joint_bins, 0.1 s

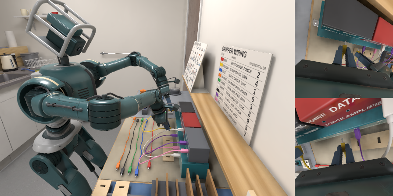R joints 96 27 -102 98 -102 58 -100, 524 -23 62, 34 28 -90, -1 -95 -30, 11. L joints 107 36 -107 98 -87 54 -114, 544 85 118, 35 -33 -88, -1 -94 35, 11. Torso joints 358. Base. Camera 492 -765 506, -9 93 -36, 100 9 -1

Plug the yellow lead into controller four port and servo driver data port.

128 127 125 127 128 126 129 0 127 128 128 127 128 128 127 0 128 128 128 128
